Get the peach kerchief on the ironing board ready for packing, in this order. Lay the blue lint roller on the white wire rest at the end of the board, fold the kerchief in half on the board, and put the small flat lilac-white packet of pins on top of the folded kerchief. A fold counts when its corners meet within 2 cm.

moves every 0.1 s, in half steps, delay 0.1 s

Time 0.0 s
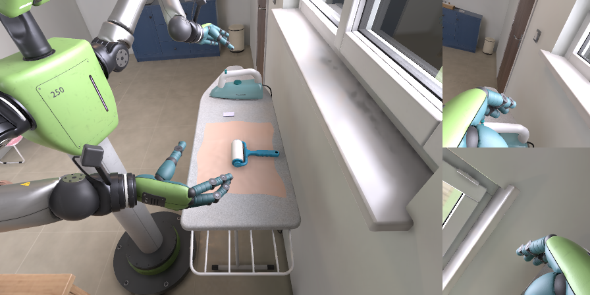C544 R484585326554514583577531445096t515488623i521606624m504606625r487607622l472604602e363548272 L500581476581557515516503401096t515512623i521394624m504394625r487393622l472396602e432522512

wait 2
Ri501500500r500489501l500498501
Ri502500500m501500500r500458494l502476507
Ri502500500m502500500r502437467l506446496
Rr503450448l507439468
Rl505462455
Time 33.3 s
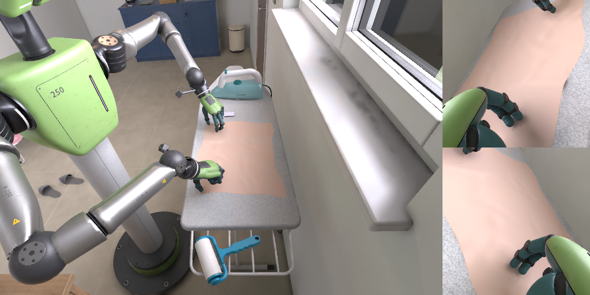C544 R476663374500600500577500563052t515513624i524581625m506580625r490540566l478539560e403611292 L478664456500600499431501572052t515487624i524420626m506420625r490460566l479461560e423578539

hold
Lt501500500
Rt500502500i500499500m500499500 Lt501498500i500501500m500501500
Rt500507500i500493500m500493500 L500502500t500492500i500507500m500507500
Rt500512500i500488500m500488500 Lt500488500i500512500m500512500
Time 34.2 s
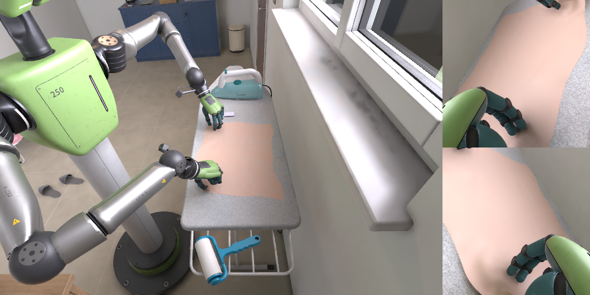C544 R476663374500600500578500563020t515529624i524564626m506563626r490540566l478539560e403611292 L478664456500600500431500572023t514476625i524439626m506438626r490460566l479461560e423578539

Rt500506500i500492499m500494500 Lt501487499i500505499m500506499
Rt500504500m500497500 Lt501489497i499506498m500505498l500500499
Rt501506498i499494498m500496498 Lt503479492i497513496m499512495r500500497l501500497
Rt502517494i498489497m499491496r500500497l500500498 Lt503474488i497516494m499514493
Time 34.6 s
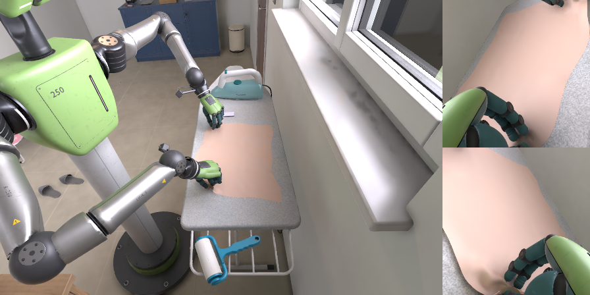C544 R476663374500600500578500562005t515536624i524556625m506556625r490540566l478539560e403611292 L478664456500600499431501572000t516460622i523448624m506446623r490460565l479461559e423578539

Rt502522491i497489496m499489495l501500497 Lt502482492i498511496m499510496r500500497l501499497
R500500500t501515494i498492497m500493497r500500497 Lt502487494i498509496m500505498r500500497l501500497
Rt501514495i499493497r500500497l501501497 L500500500t499508504i500494502m501493504r500500503l500500503
Lt500503502i499497501m501496503r500500503
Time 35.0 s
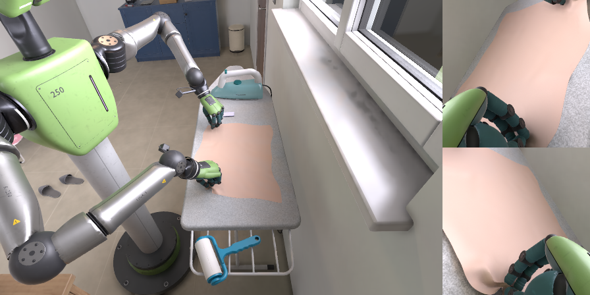C544 R476664374500600500578500563000t516539623i523554625m507553624r490540562l479539556e403611292 L478664456500600499430501572000t516457621i523449624m506450622r490460562l479461556e423578539

Rm499493497r500500497l500500498 Lt501493498i499502499m500501500r500499501l500500501
Rr500500497l500500498 Lt502482492i498511496m499509495r500500497l500500497
Rl500500498 Lt502484493m499508496r500500497l501500497
Rt501512496i498494498m499494497r500501497l500501498 Lt500507503i500495501m501495502r500500502l500500502
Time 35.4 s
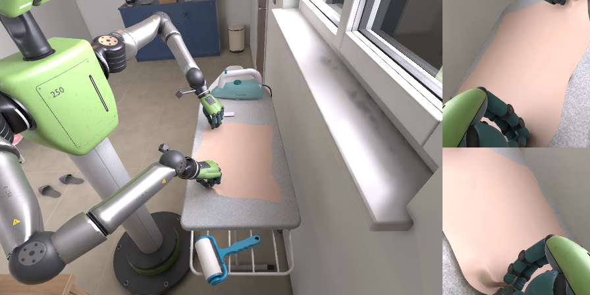C544 R476663374500600500578500563000t516539623i524554625m506553625r491540559l479540553e403611292 L478664456500600499431501572000t515455621i524449624m505450623r490460562l479461556e423578539

Rt500508497i498496499m500496498l500501498 Lt500509503i500493501m501492503r500500502l500500502
R500500500 L500494500t500513502i501490501m501487502r500500502
R500498500r499501499l500501499 L500490500t500517501i500483501m500485501r500500502l500500502
R500496502t500508498 L502490494t500519500i500483500m500483500
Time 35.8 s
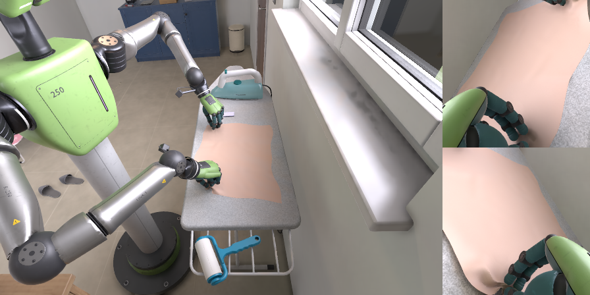C544 R476663374500600500578500563000t516538623i523554625m507553624r490541557l478541551e403611292 L478663456500600499430501572016t515469624i524438626m506437625r490460565l479461559e423578539

R500494506r499501499 L503492488502500500500t500518500i500482500m500483500l500500501
R501496510r500502499 L503494484
R501498512m499496499 L503498486
R501500512r500501500 L501500490
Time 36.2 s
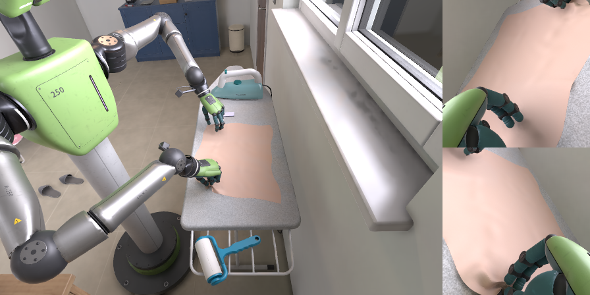C544 R476663375500600500578500563000t516538624i523554625m507553625r490543556l478542551e404611293 L478662453500600500430500572051t515486624i524421626m506420625r490460566l479461560e425578539

R501500510 L502504496
Ri500495498 L500506500
L500508500
L500508500
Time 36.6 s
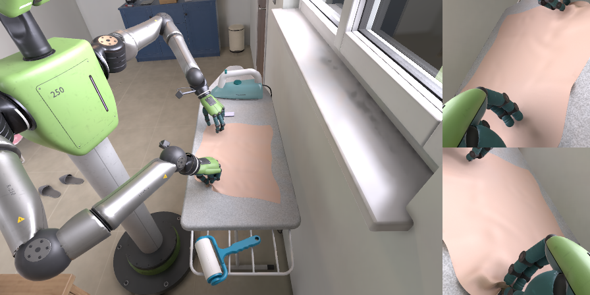C544 R476663377500600500578500563000t516538624i524553625m506553625r490543556l478542551e404611294 L479663453500600500430500572052t515487624i524420626m506420625r490460566l479461560e426579538

Rt500509497 L500508500
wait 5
L500502500
hold
Lm500499500
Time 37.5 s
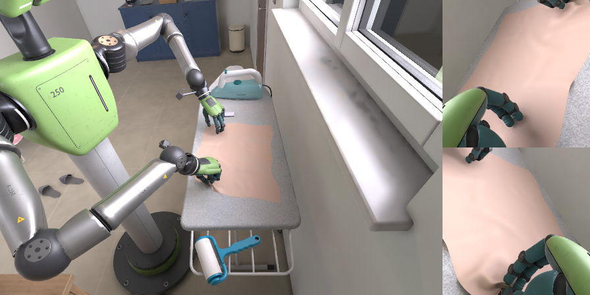C544 R476663377500600500578500563000t516538624i524553625m506553625r490543556l478542551e404611294 L479664453500600500430500572052t515487624i524420626m506420625r490460566l479461560e426579538

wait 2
Lt500494500i500506500m500506500
Lt500488500i500512500m500511500
Lt500488500i500512500m500512500
Lt500489500i499513500m500512500
Lt500489500i499514500m500512500
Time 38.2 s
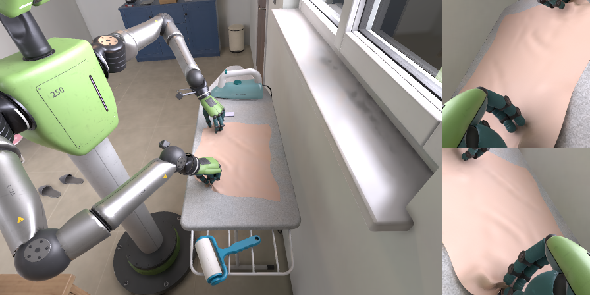C544 R476662377500600500578500563000t516538624i524553625m506553625r490543556l478542551e404611294 L479664453500600500430500572030t515477625i524432626m506432625r490460566l479461560e426579538

Lt500489500i500507500m500511500
Lt500489500i500508499m500506500
Lt500496500m500504500
Lt500497499i499503499m500501499
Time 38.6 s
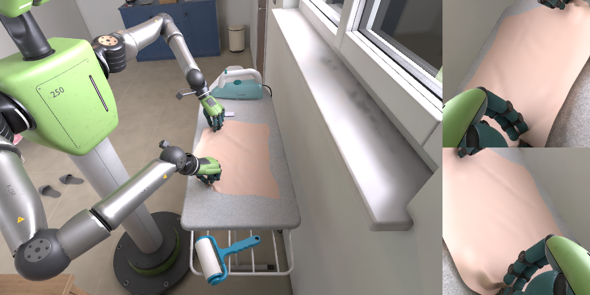C544 R476662377500600500578500563000t516538624i524553625m506553625r490543556l478542551e404611294 L478664453500600500430500572009t515466625i524442626m506442626r490460566l479461560e426579538

Lt501495498i499504499m500504499r500500499
Lt501490497i499506498m500505498r500500497l501500497
Lt501490497m500505498
Lr500500497
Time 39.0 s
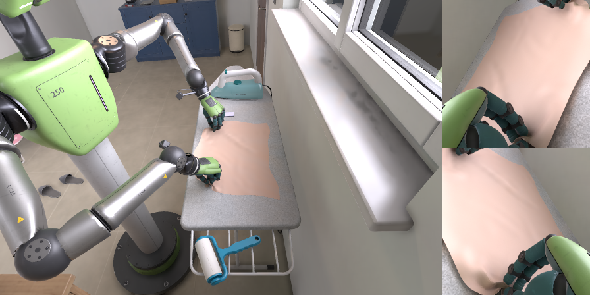C544 R476663377500600500578500563000t516538624i524553625m506553625r490543556l478542551e404611294 L479664453500600500430500572000t515460623i523446625m507447624r491460563l479461557e427579538

Lr500500497l501500497
hold
R500498500 L500498500r500500497
R502490502 L500486500r500500497l500500498
R504478502 L500472498l500500498
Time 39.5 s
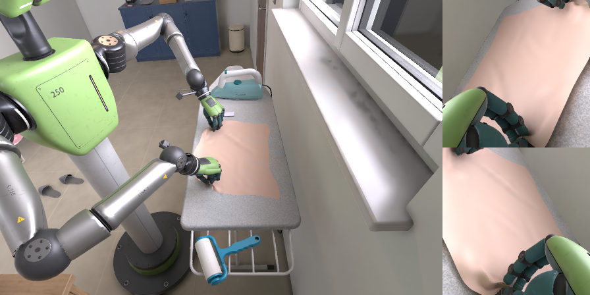C544 R476662377500600500578500563000t516538624i524553625m506553625r490543556l478542551e405611294 L479664453500600500430500572000t515460623i523446625m507447624r491460560l480461554e426579538

R502456502500500496500 L502452498m499503499r499499498
R502436502500500492500 L502434500r499499498l500499498
R500418502499500490500 L500418498500500498500l500499499
R498406502499500490500 L498406498r500499499l500499499
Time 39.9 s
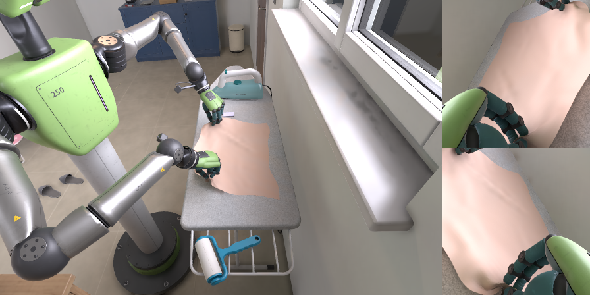C544 R476651377504600500578497562000t516538624i524553625m506553625r490543556l478542551e406606292 L479652453501600500430500572000t515460623i523446625m506447624r490460557l479460552e421577540

R498400502499500490500e509450487 L496402500502500498500r500498499l500499499
R496396502499500490500 L496398500
R494394500499500490500 L494396500500500498500l500499499
R494394498502500492500 L492394500i499503499r500499499
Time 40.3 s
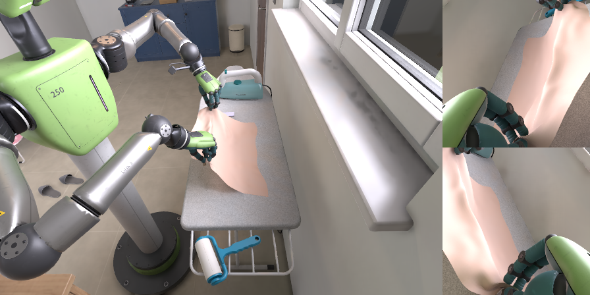C544 R476629377512599500578491562000t516538624i524553625m506553625r490543556l478542551e407595290 L478630452502600500430501572000t515460623i523446625m506447624r490458556l478459551e415575542

R494396500500500492500 L494396500500500498500e498508500
R494398500499500490500 L494398500e510510497
R494402500499500490500 L494404500e520506495
R496414500500500492500 L496416500502500500500
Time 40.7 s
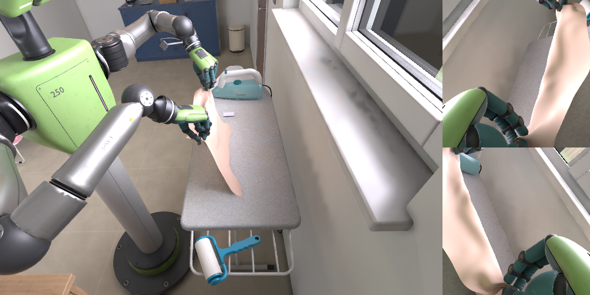C544 R475606377520598500577485562000t515538624i524553625m506553625r490543556l478542551e409584289 L476607452504600500430503572000t515460623i523446625m506447624r490457556l478458550e416576541

R504434502500500492500 L506434500502500498500
R512456499499500490500 L514456499500500498500
R524488499500500492500 L526488499500500496500
R538516500500500494500 L538516498500500494500
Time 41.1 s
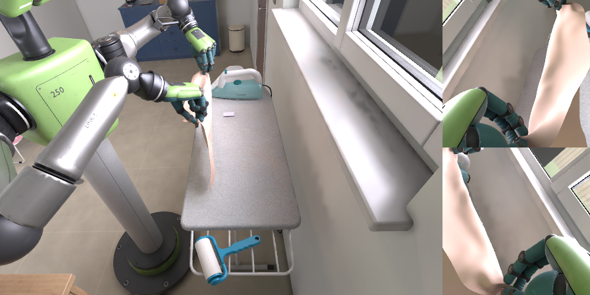C544 R476594377525597499576481562000t515538624i524553625m506553625r490543556l478542551e410580289 L477595452505600500430504572000t515460623i523446625m506447624r490457556l478458550e421576540

R550540499500500494500e506520508 L550538499500500494500
R556552499502500494500 L556550497500502492500
R560558497502500494500 L558558497500500492500
R560562499500500494500 L560562499500500492500
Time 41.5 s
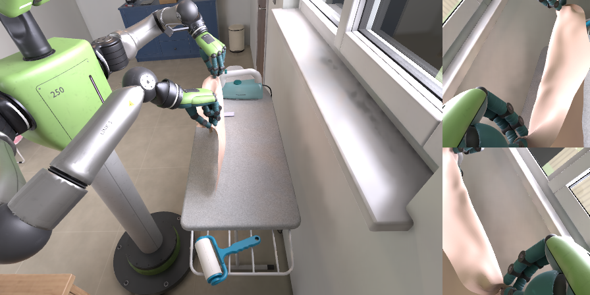C544 R486601377529596500575477562000t515538624i524553625m506553625r490543556l478542551e411584291 L487602452510600500431507572000t515460623i523446625m506447624r490457556l478458550e423576539

R558562499500500492500 L560562499500500492500
R560562499500500492500 L560562497498500492500
R562564499500500494500 L560564497498500492500
R560562499500500494500 L560564499500500492500
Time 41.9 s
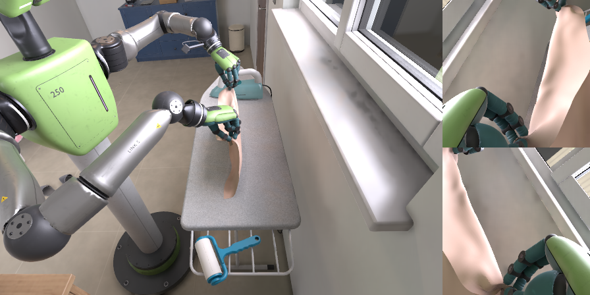C544 R501616377534594499573474563000t515538624i524553625m506553625r490543556l478542551e415594297 L502617452515599500432511572000t515460623i523446625m506447624r490457556l478458550e429577537

R560562499500500492500 L560562499500500492500
R560562497500500492500 L562562499500500492500
R558562499500500492500e514524529 L560562499500500492500
R556560499 L556560497500500492500
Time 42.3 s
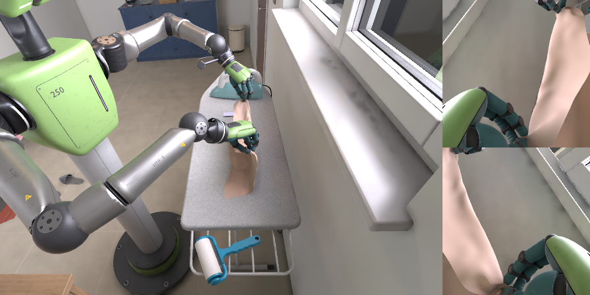C544 R514629377538592499572471563000t515538624i524553625m506553625r490543556l478542551e418600304 L516631452520598500432514572000t515460623i523446625m506447624r490457556l478458550e437580533

R550556497500500494500 L548556497500498492500
R540548498502500492500 L540548500500498492500
R526540501 L526540499500500494500
R512530499500500500500 L512530499500500498500
